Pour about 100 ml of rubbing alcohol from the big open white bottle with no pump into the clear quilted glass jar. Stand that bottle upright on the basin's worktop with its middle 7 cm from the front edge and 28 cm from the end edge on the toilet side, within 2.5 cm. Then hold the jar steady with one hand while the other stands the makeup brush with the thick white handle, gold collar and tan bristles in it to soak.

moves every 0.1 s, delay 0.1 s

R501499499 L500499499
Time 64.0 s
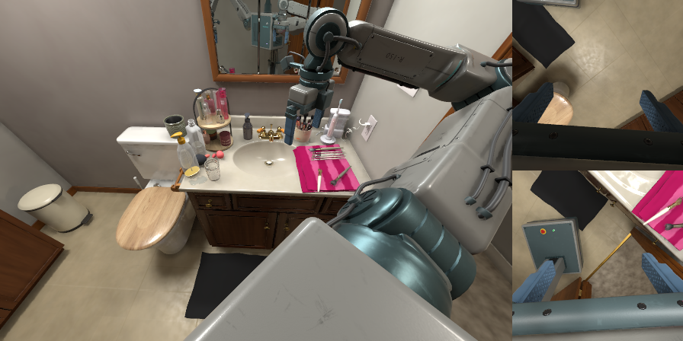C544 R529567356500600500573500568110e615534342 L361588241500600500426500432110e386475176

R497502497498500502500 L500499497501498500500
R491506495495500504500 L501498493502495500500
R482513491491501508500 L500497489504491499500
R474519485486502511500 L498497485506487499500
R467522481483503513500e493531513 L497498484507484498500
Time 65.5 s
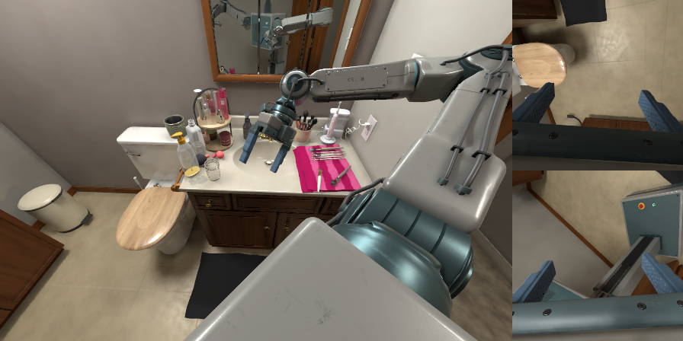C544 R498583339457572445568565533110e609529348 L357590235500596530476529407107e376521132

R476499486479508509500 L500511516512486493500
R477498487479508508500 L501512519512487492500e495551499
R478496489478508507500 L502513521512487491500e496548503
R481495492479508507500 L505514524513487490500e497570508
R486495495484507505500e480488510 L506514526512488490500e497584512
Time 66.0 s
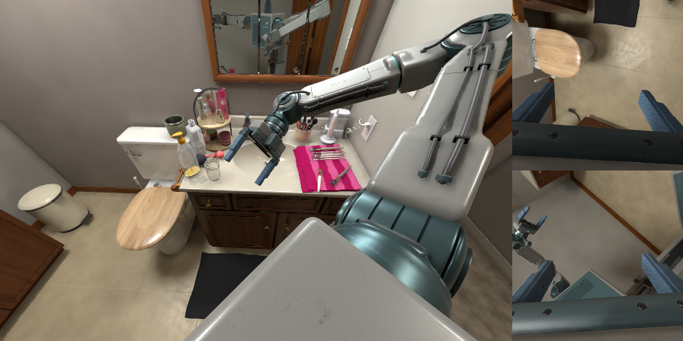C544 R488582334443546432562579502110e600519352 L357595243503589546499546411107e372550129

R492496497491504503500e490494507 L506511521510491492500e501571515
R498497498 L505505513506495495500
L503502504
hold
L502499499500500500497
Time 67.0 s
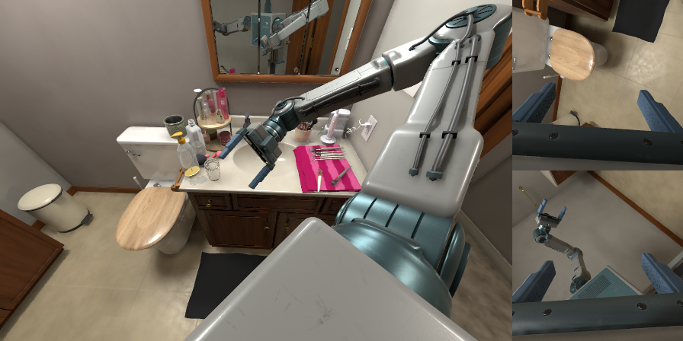C544 R485582333439536430559580490110e595516354 L359599250506583556512555417104e372575133

hold
hold
R502498499 L501498497
hold
hold
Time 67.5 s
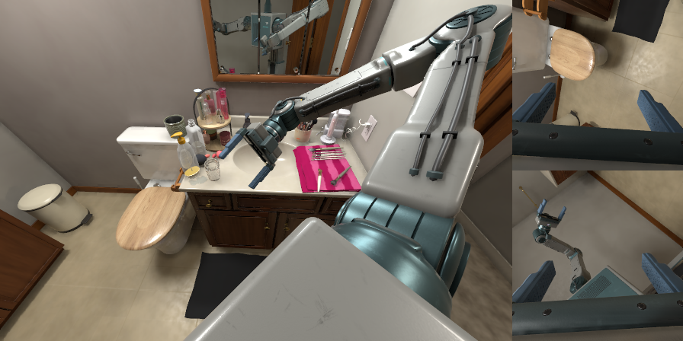C544 R485582333439536430559580490110e595516354 L359599250506583556512555417104e372574132

L502498498
hold
R501499499
hold
R501499499499501500500 L501500500501499499500
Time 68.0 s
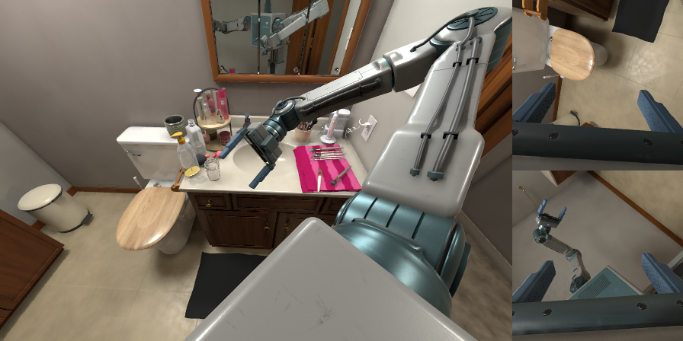C544 R485581333439536430559580490110e596517354 L359599249506583556512555417104e372571131

R500499500497504501500 L504504504502497497500
R498500502493507501500 L506509509504495494500
R496501504489511502500 L510515517506492490500
R494502506485514502500 L512519523508489486500
R494503506484515502500 L512522529509487483500
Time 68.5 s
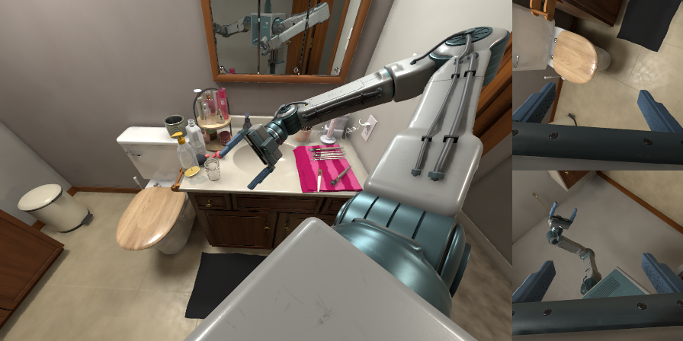C544 R484582334432530433556580478110e600524354 L361603253508579560522558421104e373579134

R494502507483515502497 L512521531509486482500
R495502507484513502500 L513520534509486482500
R495501507485511502500e518557488 L513519536509487481500
R496501506487510502500e512549490 L512519538509488481500
R496501505488509502500e508537492 L512518540508488480497
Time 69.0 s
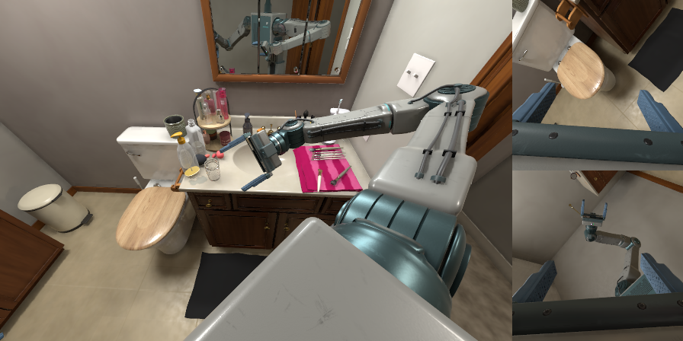C544 R481583337419513442547572450107e609547351 L365612268515567573552557436104e380609147

R496501504489508502500e504514495 L513516542508489480500
R497501504488508501500e500500500 L513515545507490479500
R497501506487508501500e501502499 L515513549507491479500
R498501506486508501500e504514495 L517510553507492479500
R498502508485509502500e507533489 L520508556507493478500
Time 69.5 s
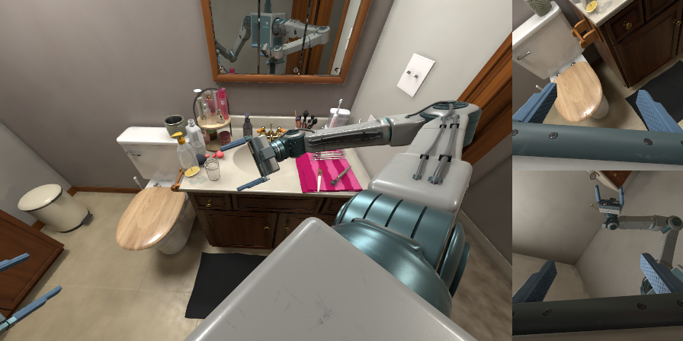C544 R479584339413502451539562432107e611556349 L371619287522553582576544452101e393634170

R498501508483509502497 L522505559507495478500
R498502509482510502500 L523503560507498478500
R497502508482509502500 L521502556506500481500
R498501505487506502500 L514501539504500487500
L507500519
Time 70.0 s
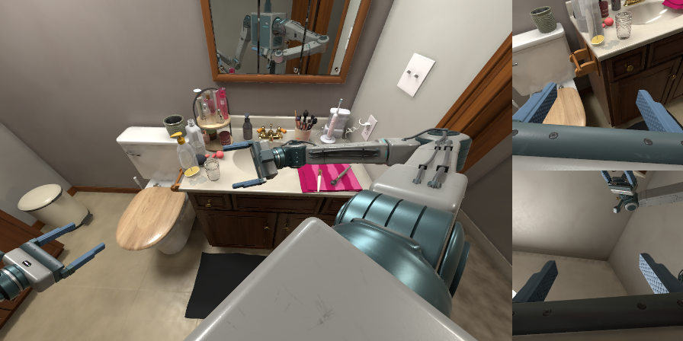C544 R477586343407489465527544414104e614571343 L379622312532536588589522459101e409646200

hold
R500498497 L500498498
L500498498501500500500
hold
L500499499
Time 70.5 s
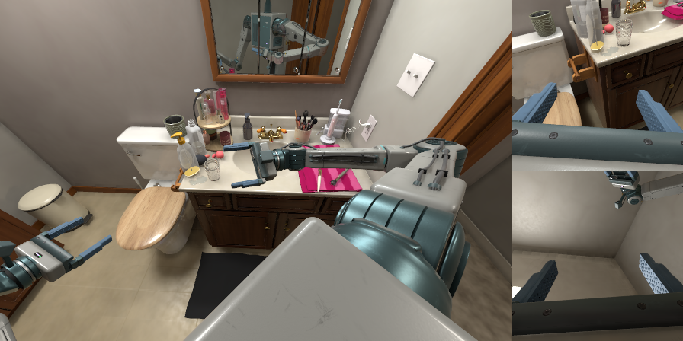C544 R477586343407486466526541412104e615577341 L380621315532534588589520460101e413647206

R501499499
hold
hold
hold
hold
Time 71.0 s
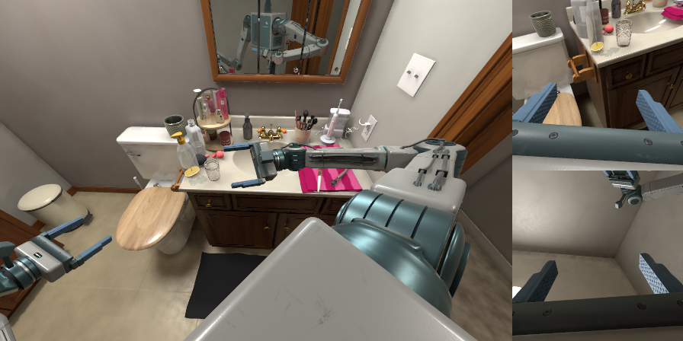C544 R477586343407486466526541413104e615577340 L380622315532534588589520460101e413647205

hold
hold
R500498498 L499499499
R500498497
hold
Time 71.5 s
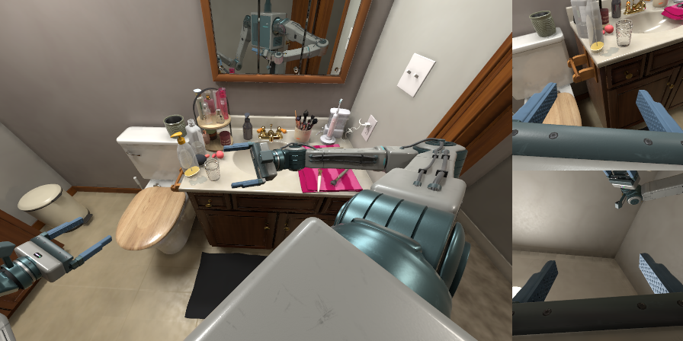C544 R477586343407487466526541412104e615577340 L380622315532534588589520460101e413647205

hold
hold
R499500501494503501500 L506499519502501494497
R498501505487506502500 L512501539503503489500
R498503508481507503500 L518504556504505486500
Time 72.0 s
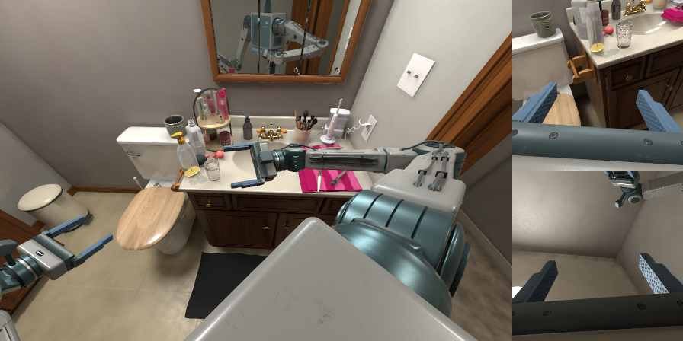C544 R477586343406485468524538411104e615579340 L381622318534532588590517459101e413647207

R498503511479508503497 L520508560504506487500
R497502512478507503500 L522512560504507488500
R496500512477507503500 L523514559503507490500
R495499512477506504500 L525516557503508491500
R495499514477506505500 L527517555502509492500
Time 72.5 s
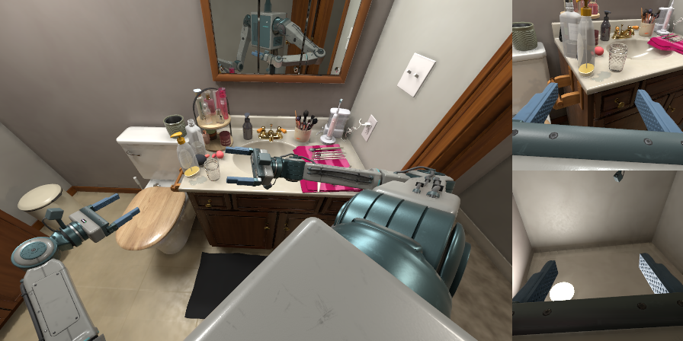C544 R475587348405474485513509401104e614595331 L389627343548520586587503451098e420644230

R496498515478505505500 L530519553502509493500
R496497515479505506500 L532520550503510495497
R496495513480504506500 L534522546503510496500
R495495512480504507500 L536523543503510496496
R495495510482503508500 L538525539504510497500
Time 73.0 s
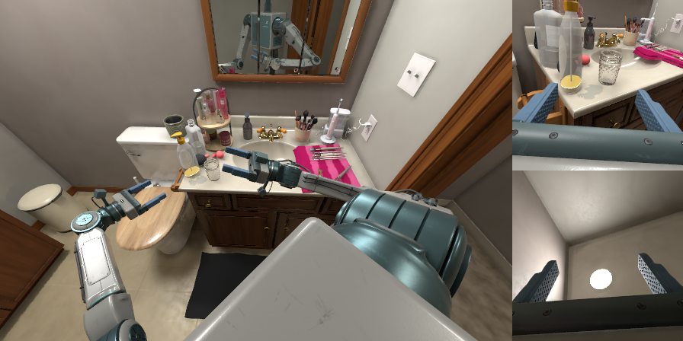C544 R473587355407464502507478403101e609611322 L402635365561511578579498439097e423635249

R496495508485502508500 L540527536504510498500
R497495506489502508500 L535526529504508499500
R498496503492502506500 L528521521503506500500
R499497501495501504500 L517513511502503500500
hold
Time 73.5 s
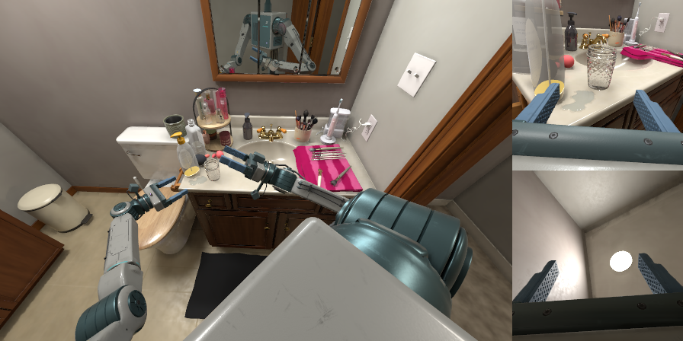C544 R471585359411456513507460409101e602623315 L417646379571505571571499429094e422623263

hold
L500499498
hold
hold
R500499499
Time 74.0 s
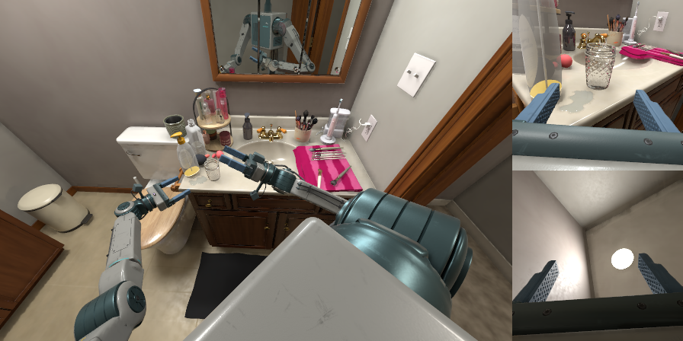C544 R471585359412455513508459409101e601625314 L418647380571505570570500429094e422621265

R499500501497501500500
R498501507492501500500
R496504514486501500500
R494508521479501500500
R493512528473502501500
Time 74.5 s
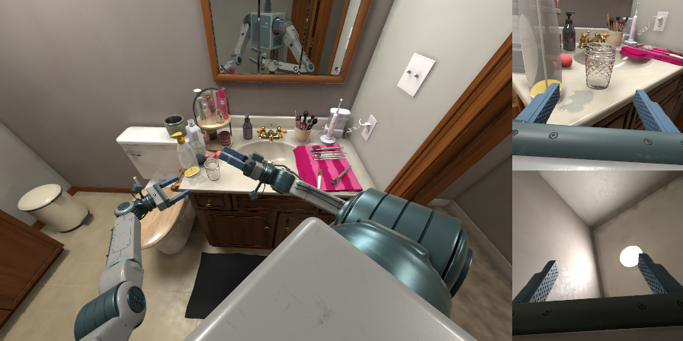C544 R470586362412457518507450414101e600626314 L418647380571505570570500429094e422621265

R492516534466503502500
R492520538460504503500
R492524540454504506500
R492528541450505509500
R493532541446506511500
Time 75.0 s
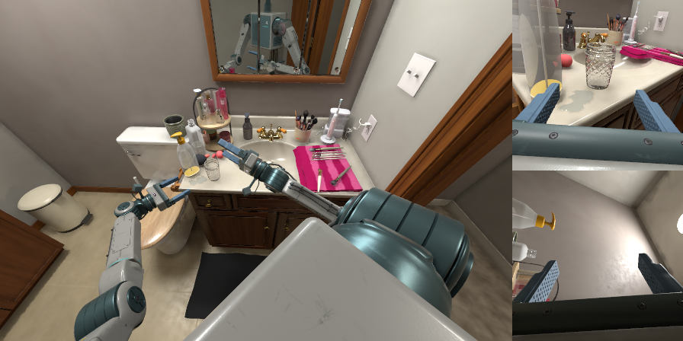C544 R467595377415470543507412453101e591633311 L418647380571505570570500429094e422621265

R493536538444508514500
R493538534442510516500
R492541528442511519500
R491541522443512520500
R490541515445514521500
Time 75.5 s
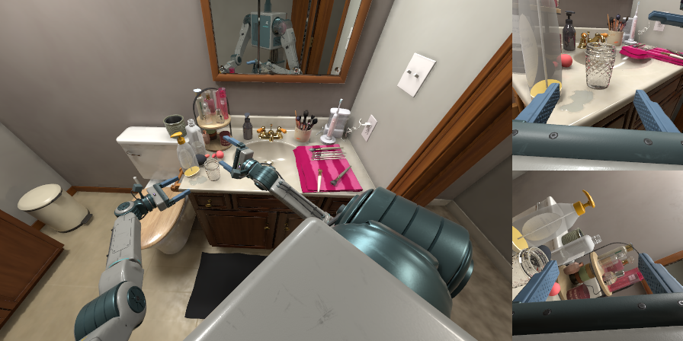C544 R463611393425499566528409530101e576642309 L418647380571505570570500429094e422621265

R489540509447515520500
R489537503450516519500
R488533499454515518500
R489529495459515516500
R489524493465513513500
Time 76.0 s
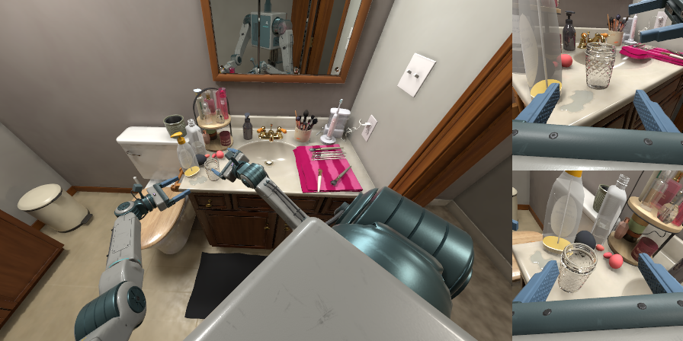C544 R459628396436532570559462571101e559648307 L418647380571505570570500429094e422621265

R491519491471512510500
R492514492478510508500
R494510493484507506500
R497505495490504503500
R499501497
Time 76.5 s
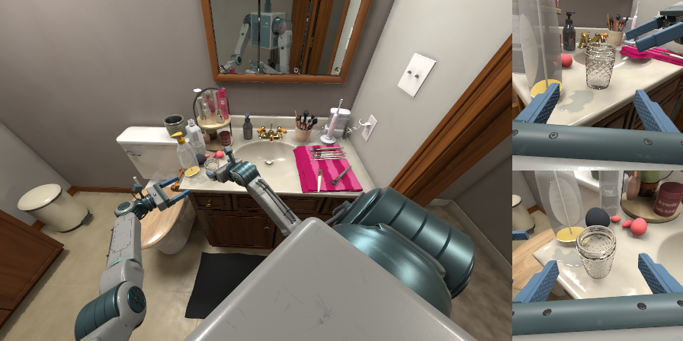C544 R455636394441549564573498569101e549650306 L418647380571505570570500429094e422621265

hold
hold
hold
hold
hold
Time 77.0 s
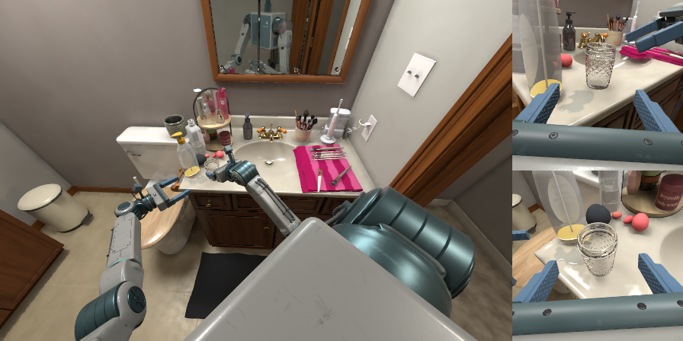C544 R455636393441550563573500568101e548650306 L418647380571505570570500429094e422621265

R499498499
hold
hold
hold
R497502502500500500497
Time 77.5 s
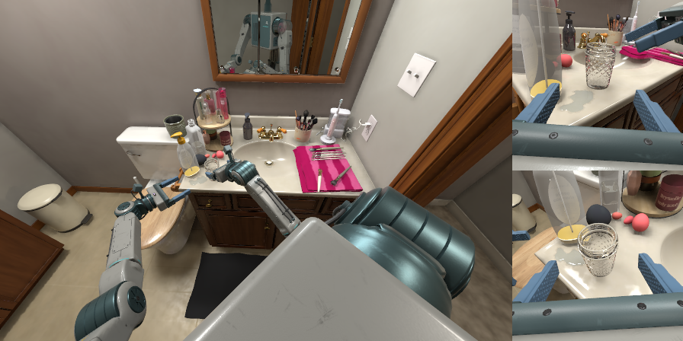C544 R455636393441550563573500568101e548650306 L418647380571505570570500429094e422621265

R494506505500500500495
R490511510
R487516513
R486518515
R485518516501500500495
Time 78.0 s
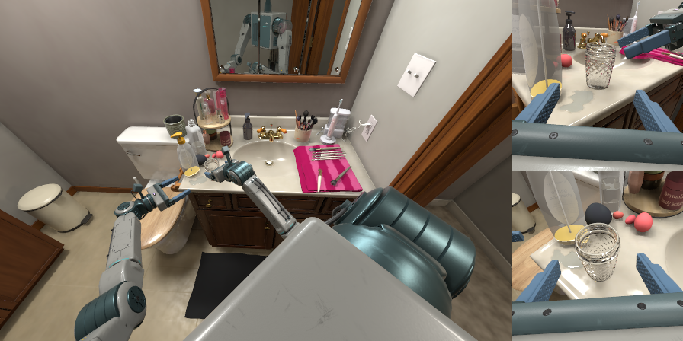C544 R451640397441551563573500568096e544650306 L418647380571505570570500429094e422621265

R485517516
R485517516
R485517516
R485517515500500500497
R488515513
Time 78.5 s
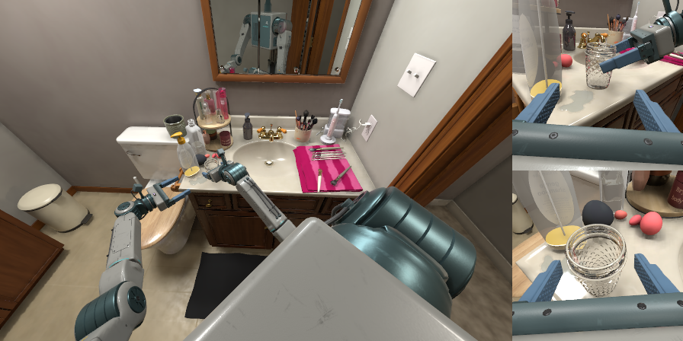C544 R445649405441550563573500568088e538650308 L418647380571505570570500429094e422621265

R490511510
hold
R497502501
hold
hold
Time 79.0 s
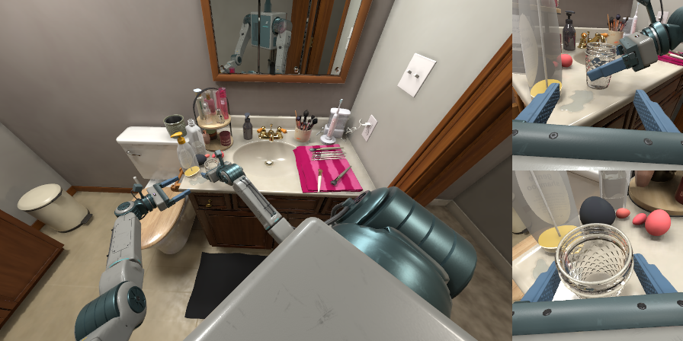C544 R442653408441550563573500568088e534649309 L418647380571505570570500429094e422621265

R500498499
hold
R500498499500500500497
hold
hold
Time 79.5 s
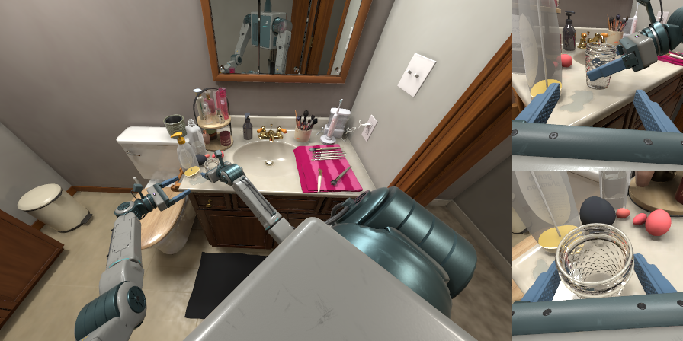C544 R442653408441550563573500568088e533649309 L418647380571505570570500429094e422621265

hold
hold
hold
hold
hold
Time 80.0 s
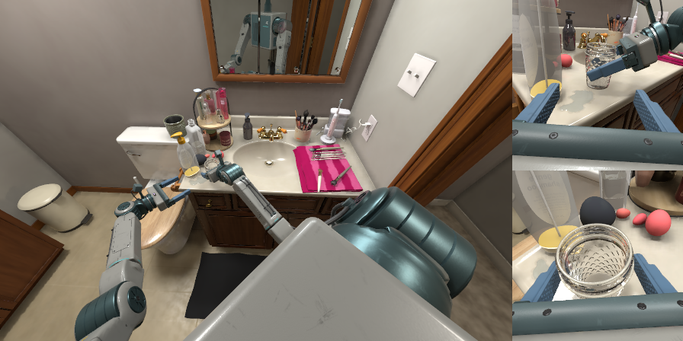C544 R442653408441550563573500568085e533649309 L418647380571505570570500429094e422621265

R500498499500500500497
hold
R500498499500500500497
hold
R500499499500500500497
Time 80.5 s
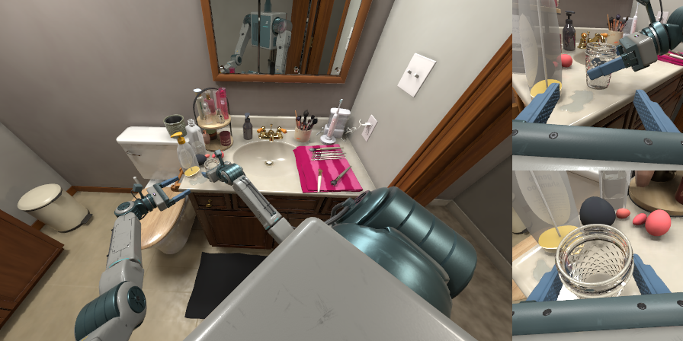C544 R442653408441550563573500568079e533649310 L418647380571505570570500429094e422621265

hold
R500498498500500500497
R500498498
R500498498500500500497
hold
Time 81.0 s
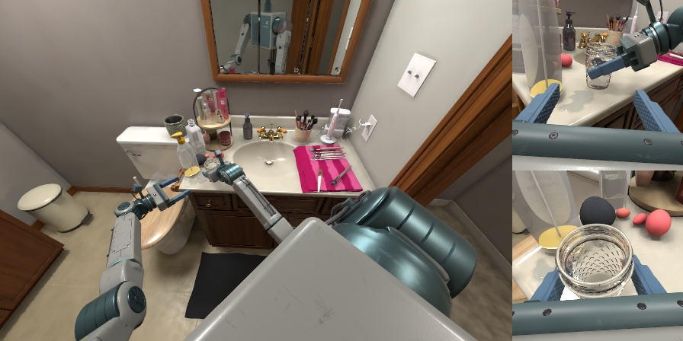C544 R442653408441551563573500568070e533649310 L418647380571505570570500429094e422621265

R500498499501500500497
hold
R500498499500500500497
hold
R500498499500500501497
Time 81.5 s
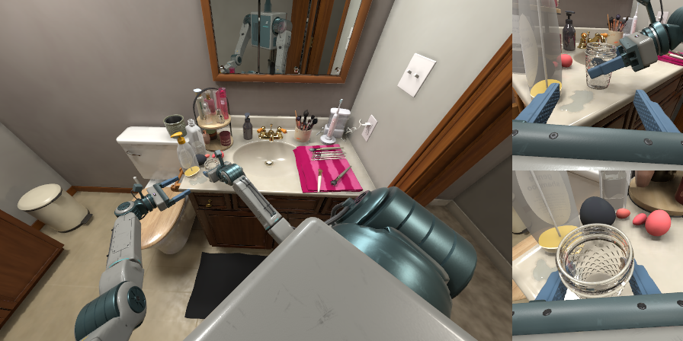C544 R442653408441550563573500568065e533649309 L418647380571505570570500429094e422621265

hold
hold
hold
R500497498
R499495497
